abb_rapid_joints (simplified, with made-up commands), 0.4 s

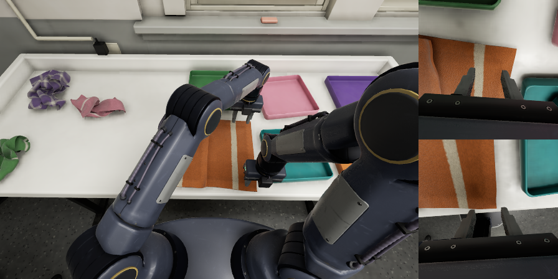R joints -56 26 -50 138 8 27 4, 288 -153 57, 0 6 -100, -4 -100 -6, 45. L joints -40 76 -15 43 -5 75 34, 553 -128 63, -1 7 -100, -4 -100 -7, 46. Torso joints 529. Base. Head 0 56. Camera 44 -1 681, 56 0 -83, 0 -100 0
T_ROB_R: MoveAbsJ [-56.4,26.3,-50.1,138.2,7.7,26.7,4.0], v10, fine, tool0;
T_ROB_R: g_MoveTo 45.2;
T_ROB_L: MoveAbsJ [-40.3,76.1,-15.4,43.5,-4.6,75.3,33.8], v10, fine, tool0;
T_ROB_L: g_MoveTo 46.2;
Set_torso [529.1];
Set_base [0.0,0.0,0.0];
Set_head [0.1,56.1];

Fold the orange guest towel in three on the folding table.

T_ROB_L: MoveAbsJ [-38.1,88.4,-14.9,20.4,-4.2,85.5,34.1], v300, fine, tool0;
Set_base [0.0,-0.1,0.0];
Set_head [0.0,56.1];
